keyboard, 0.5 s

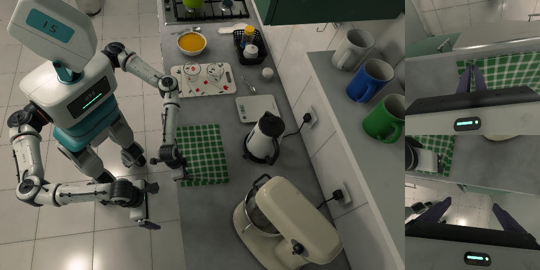R -123 1081 291, 31 95 5, 15 0 -99, 128. L -13 1217 486, 26 96 3, -15 1 99, 12. Camera 1237, 5 86 50, 100 -5 0

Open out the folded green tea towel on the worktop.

L> a2 w10 x7
